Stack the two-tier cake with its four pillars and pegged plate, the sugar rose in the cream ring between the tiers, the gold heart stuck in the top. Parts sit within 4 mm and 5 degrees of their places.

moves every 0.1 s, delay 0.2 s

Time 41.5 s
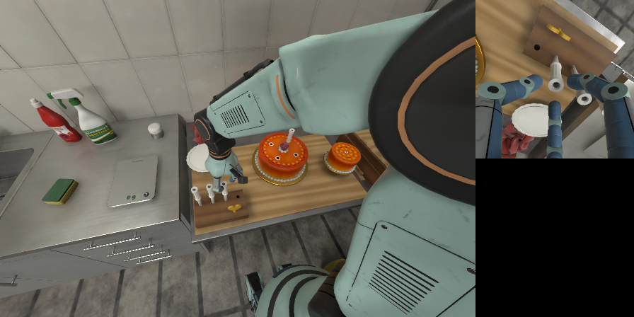C551 R487624324500600500402500479037t500474646i523513646m477513647e534510272

R500517499
R499510499
R500505499
hold
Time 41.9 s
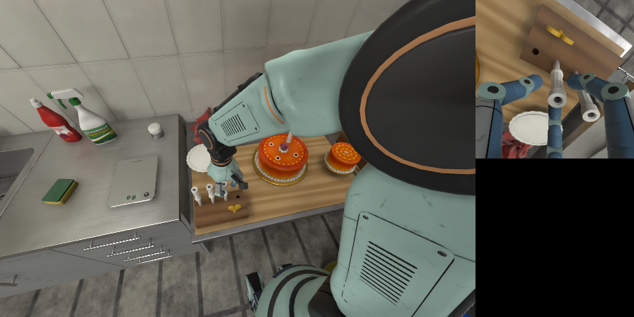C551 R488631324500600500402500479037t500474646i523513646m477513647e531512275

hold
Rt500505501i496497501m506497500
Rt500511501i490494501m510494500
Rt500502500i498499500m503499499
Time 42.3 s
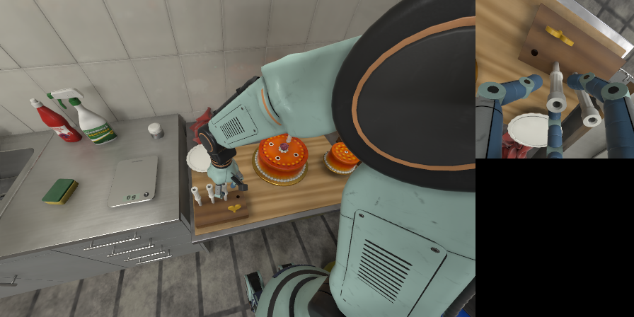C551 R487633324500600500402500479036t500474646i523513646m477513647e531512276

Rt500506498i492496497m508496497
Rt500503499i497499499m502499499
Rt500507498i493496497m506496498
Rt500508497i491495496m508495496
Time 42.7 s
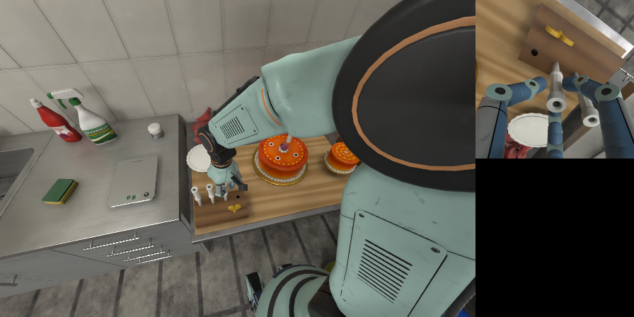C551 R487633324500600500402500479020t500482646i515509646m485509645e531512276

Rt500508497i489494495m510494495
hold
Rt500505498i491495496
Rm510496496
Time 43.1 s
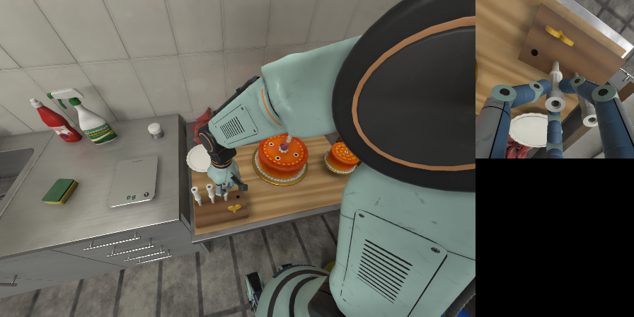C551 R487633324500600500402500479013t500486645i513507645m486507645e531512276

hold
hold
R500494499
R499486499
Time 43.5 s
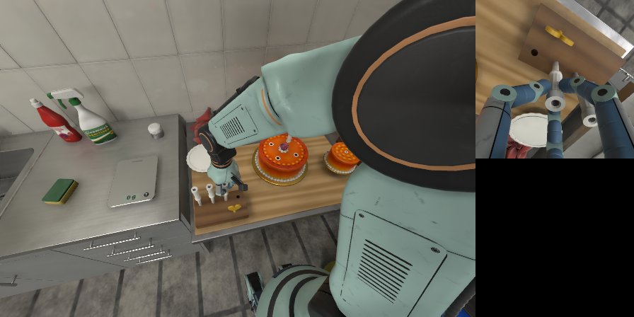C551 R487633324500600500402500479013t500486645i513507646m487507645e531512276

R500479500
R502474502
R512473508
R523475514
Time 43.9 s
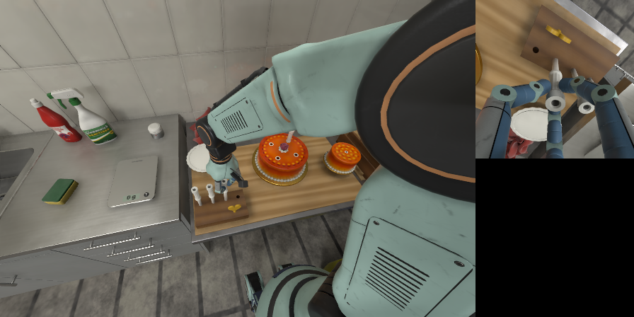C551 R487626324500600501402500479013t500486645i513507646m487507645e533511273

R532476520i490496495
R537477524
R541479526
R543483526
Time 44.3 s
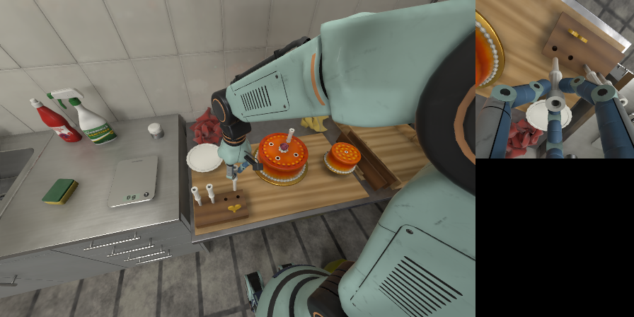C551 R498615331500600500402500479013t500486645i513507646m487507646e539509268

R542489526
R543493527
R545495527
R546495525
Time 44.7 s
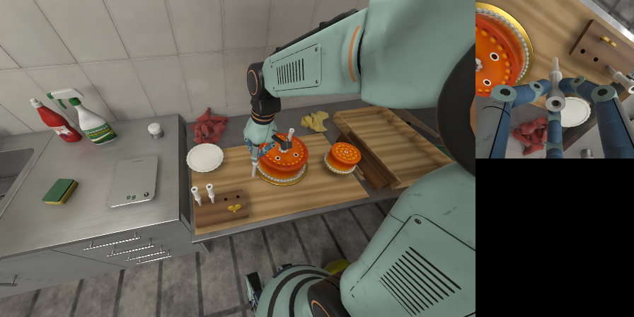C551 R517608342499600500402499479013t500486645i513507646m487507646e543508268

R546495526
R544495527
R545497527500500499500
R545499527
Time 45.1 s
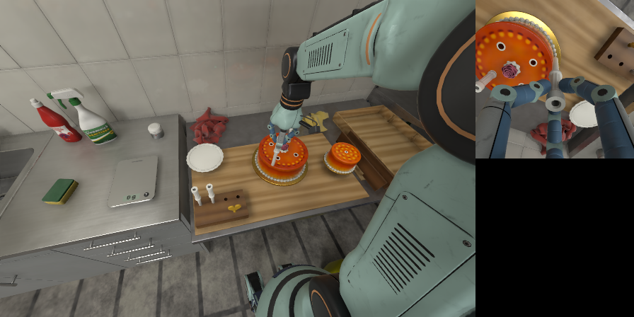C551 R537605354499600500402499479013t500486645i513507646m487507646e545509273

R545501525
R540503522
R528506517i489497495
R516508511
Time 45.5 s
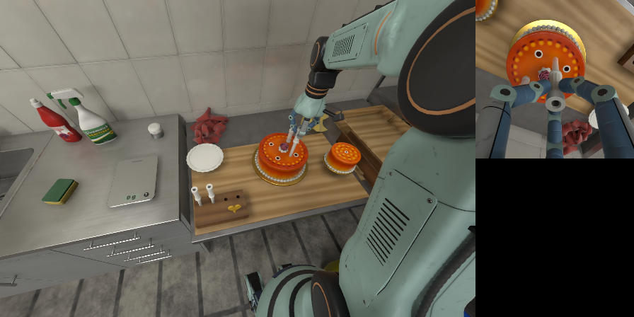C551 R556605365499600500402499479013t500486645i513507646m487507646e549513282

R506505505
R502501501
hold
hold
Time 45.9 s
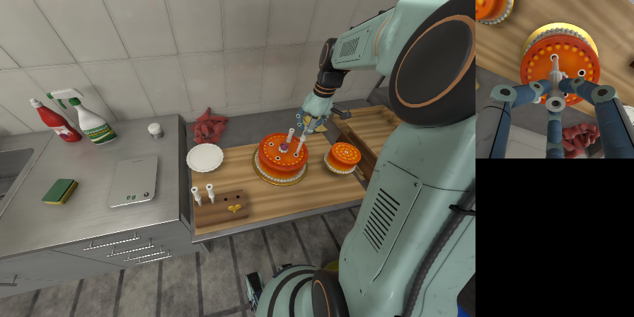C551 R562607369500600500402500479013t500486645i513507646m486507646e551516288

R500505501
R500509501
R500511501
R499512501
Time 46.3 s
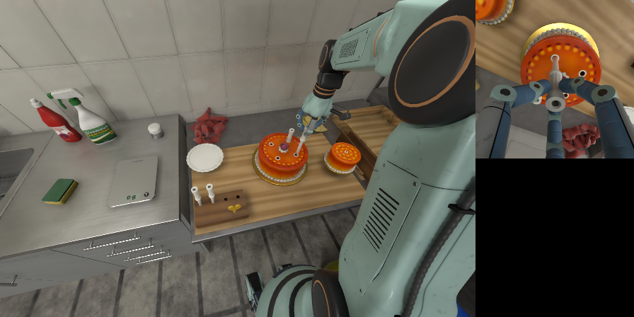C551 R563609369500600500402500479013t500486645i513507646m486507646e551516288

R498519501
R498526501
R500532501
R501533501
